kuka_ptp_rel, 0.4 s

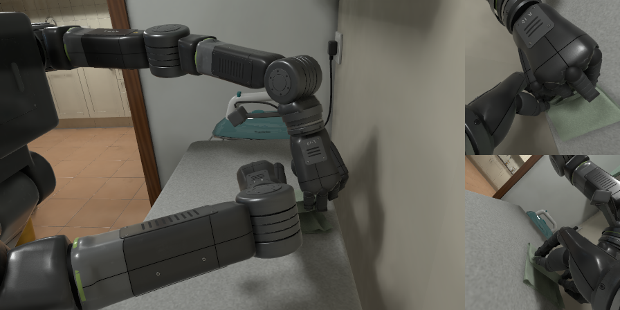R joints 60 24 -60 60 127 -68 -96, 534 -15 920, 8 57 -82, -26 80 54, 0, tips 15 37 125, 24 48 125, 8 50 127, -10 43 56, -22 42 51. L joints 89 -5 -98 33 98 -63 -45, 630 -15 921, 13 38 -92, -23 91 35, 0, tips 15 -36 126, 24 -48 125, 7 -48 126, -10 -43 56, -22 -42 51. Torso joints 314. Camera 575 -520 1254, -15 90 -42, 99 13 -7

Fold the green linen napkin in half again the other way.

R: PTP_REL {A1 -1.22, A2 -0.82, A3 0.65, A4 -2.27, A5 -0.20, A6 -0.68, A7 -2.79}
R: GRIP(0.1)
L: PTP_REL {A1 -1.88, A2 -1.56, A3 0.15, A4 -2.83, A5 -0.80, A6 0.97, A7 -1.23}
L: GRIP(0.4)
